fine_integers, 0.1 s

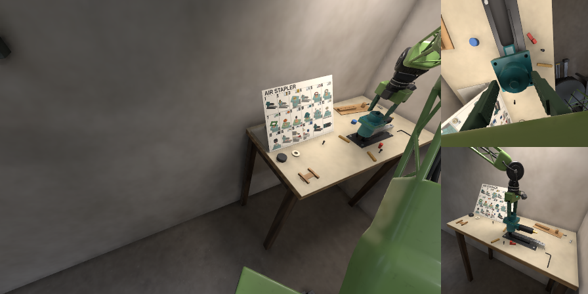R 991 -155 170, 0 0 -100, -69 -73 0, 64. Base. Head 23 45. Camera 15 227 692, 65 28 -71, 40 -92 0
99082,-15475,16966,-29164,11616,-40,6371,0,0,0,4075,7834

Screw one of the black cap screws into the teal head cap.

97934,-13574,18566,-29165,11613,-49,6371,-5,4,1,4075,7835
